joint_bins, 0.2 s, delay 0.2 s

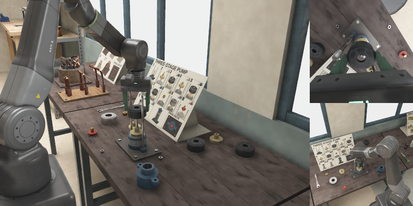R joints -26 34 94 1 53 153, 495 155 177, 0 0 -100, -80 60 0, 72. Torso joints 472. Base. Camera 32 -769 606, 47 80 -37, 86 -51 0

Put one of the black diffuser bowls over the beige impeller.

128 128 128 128 128 128 144 128 128 128 128
